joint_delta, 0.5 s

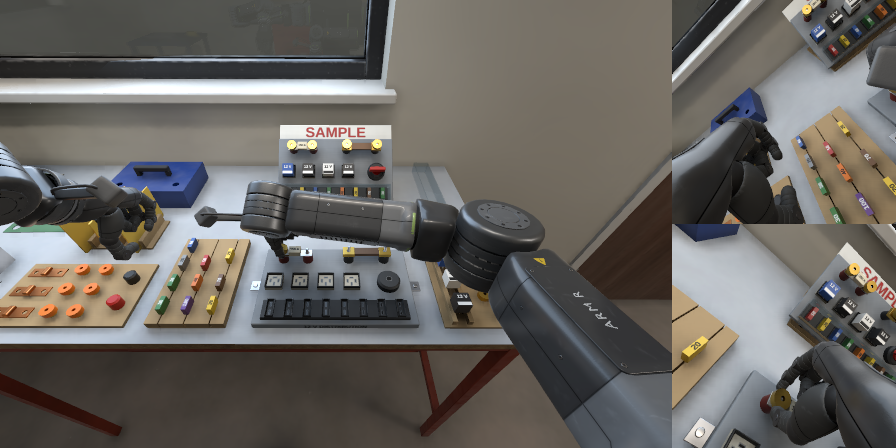R joints 84 -1 -87 82 45 -85 81, 513 123 57, -1 1 -100, 100 5 -1, 7, tips 13 32 123, 18 64 125, 6 44 66, -10 40 59, -21 40 53. L joints 89 79 -72 124 71 -75 45, 434 334 163, 0 0 -100, -100 1 0, 19, tips 17 -23 107, 17 -71 108, 6 -43 74, -10 -40 66, -21 -39 60. Torso joints 276. Base. Head 0 40. Camera 105 4 511, 73 0 -68, 0 -100 0

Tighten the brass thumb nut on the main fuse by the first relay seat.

R517396481371523334751493t508526489i502471487m500501497r500501498l500501497 L501499500503499498503499t500500500i500501500m500500499r500500500l500500500 B500500500
